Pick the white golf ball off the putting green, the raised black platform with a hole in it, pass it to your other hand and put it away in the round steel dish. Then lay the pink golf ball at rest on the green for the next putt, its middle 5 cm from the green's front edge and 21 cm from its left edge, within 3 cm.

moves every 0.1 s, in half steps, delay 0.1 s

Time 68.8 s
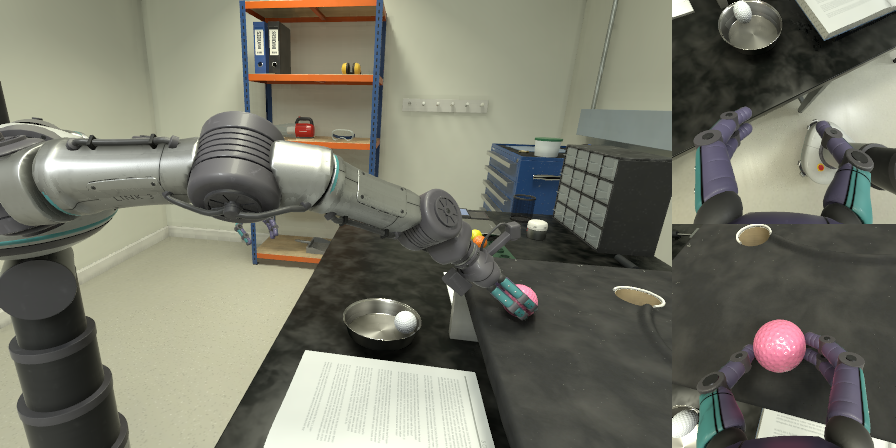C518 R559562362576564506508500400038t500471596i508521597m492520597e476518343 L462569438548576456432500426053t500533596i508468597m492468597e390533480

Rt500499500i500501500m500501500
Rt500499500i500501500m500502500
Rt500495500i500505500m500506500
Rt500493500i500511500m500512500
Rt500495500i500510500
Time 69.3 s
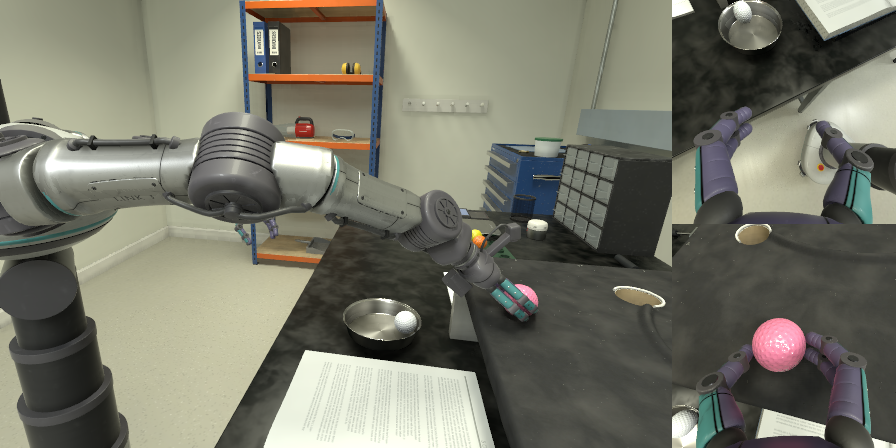C518 R559563362576564506508500400042t500469596i508523597m492522597e476518343 L462569438548576456432500426053t500533596i508468597m492468597e390533480

Rt500498500
Rt500501500
Rt500502500
R494494498
R484482498
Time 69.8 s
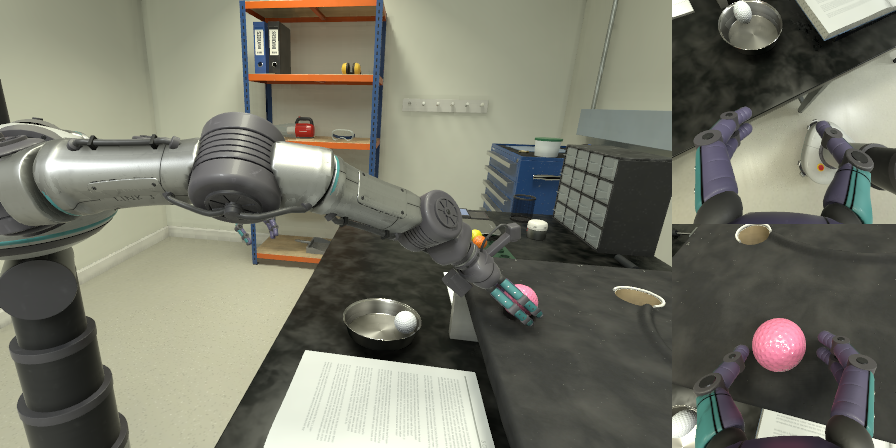C518 R559563362576564506508500400056t500465596i508533597m492533597e476518343 L462569438548576456432500426053t500533596i508468597m492468597e390533480

R472468496
R462456496
R452444496
R444434496
R444432496
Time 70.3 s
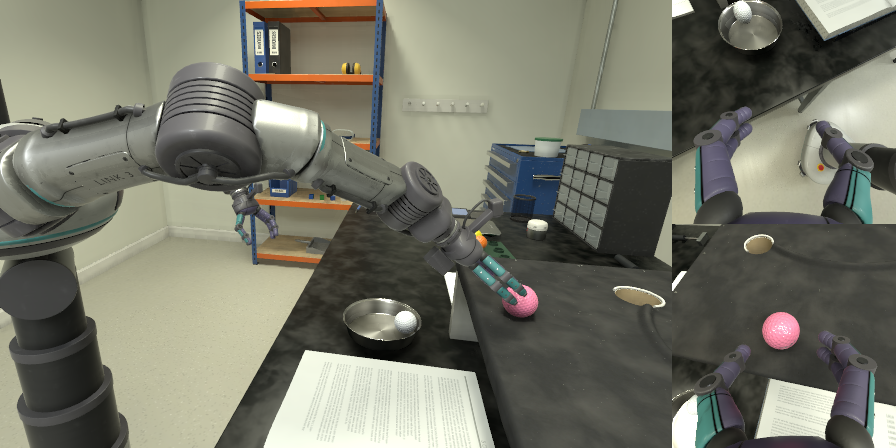C518 R551553361576564506508500400056t500466596i508533597m492533597e472507334 L462569438548576456432500426053t500533596i508468597m492468597e390533480

R448438496
R458450496
R472464496
R484478498
hold
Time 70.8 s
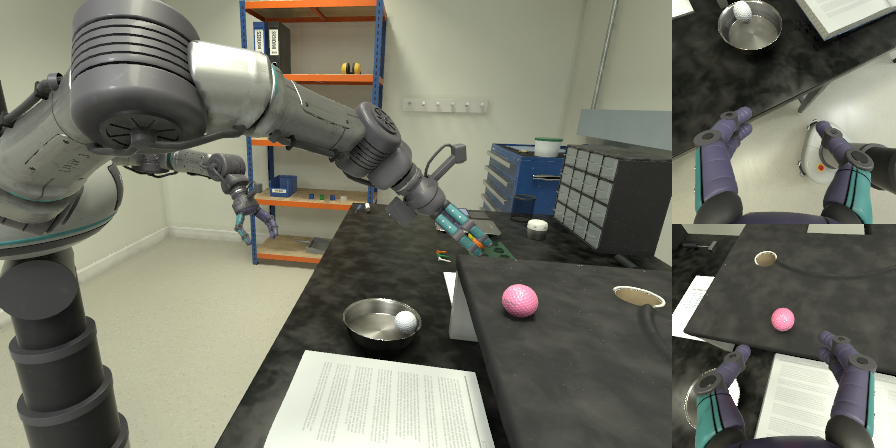C518 R539539360576564506508500400056t500466596i508533597m492533597e464499323 L462569438548576456432500426053t500533596i508468597m492468597e390533480

hold
hold
hold
hold
hold
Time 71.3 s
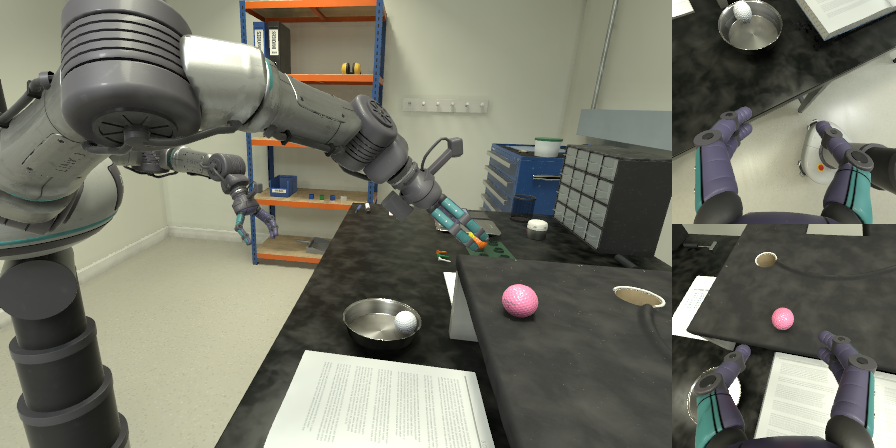C518 R538538360576564506508500400056t500466596i508533597m492533597e463499323 L462569438548576456432500426053t500533596i508468597m492468597e390533480

hold
hold
hold
hold
hold
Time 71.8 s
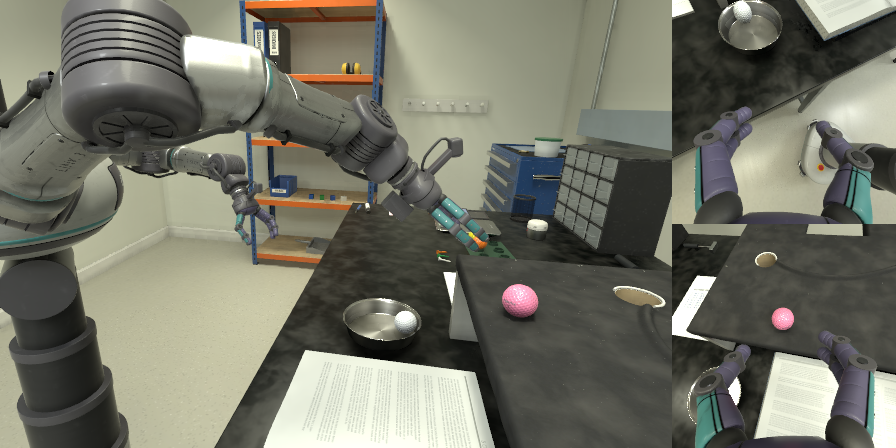C518 R538538360576564506508500400056t500466596i508533597m492533597e463499323 L462569438548576456432500426053t500533596i508468597m492468597e390533480

done
